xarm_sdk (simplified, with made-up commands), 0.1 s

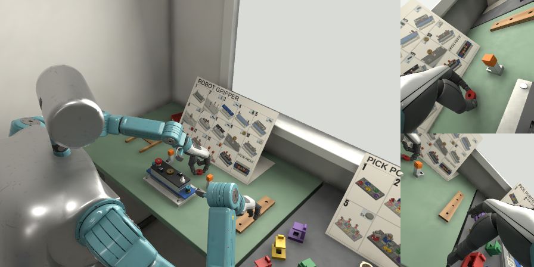R 488 -255 108, 0 0 -100, 100 0 0, 96, tips 15 -12 123, 21 106 124, 4 106 125. L 630 87 17, 0 0 -100, -94 35 0, 10, tips 15 -29 124, 16 -65 125, 6 -43 72. Base. Camera -133 -734 970, 56 60 -57, 75 -67 3
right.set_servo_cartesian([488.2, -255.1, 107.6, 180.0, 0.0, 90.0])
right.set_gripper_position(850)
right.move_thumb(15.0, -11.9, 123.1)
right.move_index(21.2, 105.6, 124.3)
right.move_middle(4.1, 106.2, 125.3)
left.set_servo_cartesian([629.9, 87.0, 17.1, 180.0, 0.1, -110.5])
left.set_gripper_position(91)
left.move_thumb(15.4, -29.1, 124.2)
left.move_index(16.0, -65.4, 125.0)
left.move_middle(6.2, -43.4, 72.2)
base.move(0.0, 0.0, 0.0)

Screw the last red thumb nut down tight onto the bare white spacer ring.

right.set_servo_cartesian([487.9, -255.3, 107.8, 180.0, 0.0, 90.0])
left.set_servo_cartesian([623.3, 84.2, 41.1, 180.0, 0.1, -110.5])
left.set_gripper_position(0)
left.move_thumb(16.5, -43.2, 119.5)
left.move_index(17.5, -51.5, 120.3)
left.move_middle(6.2, -43.4, 69.3)
base.move(0.1, 0.1, 0.0)
